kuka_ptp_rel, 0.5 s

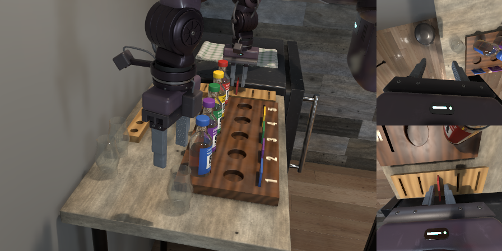R joints 104 68 -124 113 -69 -3 43, 402 -324 913, 0 0 -100, 100 0 0, 24. L joints 126 60 -127 100 -82 16 110, 473 352 1057, 0 0 -100, -27 -96 0, 66. Torso joints 780. Base. Camera 351 894 1414, 15 -86 -49, -98 -19 4

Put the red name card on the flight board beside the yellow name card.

R: PTP_REL {A1 -1.18, A2 -0.25, A3 -0.33, A4 -0.76, A5 1.26, A6 -0.59, A7 -0.57}
